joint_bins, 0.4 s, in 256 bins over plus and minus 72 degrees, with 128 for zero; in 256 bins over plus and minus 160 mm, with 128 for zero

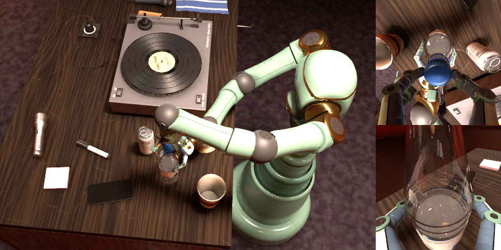R joints 64 -13 -65 66 11 -35 128, 503 258 120, 67 69 -26, 72 -70 0, 51, tips 0 -31 96, 0 31 97. L joints 125 34 -120 55 117 -95 161, 502 255 221, 0 0 -100, 82 -57 0, 26, tips 0 18 96, 0 -19 96. Torso joints 365. Camera 430 765 1217, 2 -51 -86, -100 -9 3

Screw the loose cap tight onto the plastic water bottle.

128 128 128 128 128 128 128 113 128 128 128 128 128 128 128 128 128 129 128 129 128 35 128 128 128 128 128 128 128
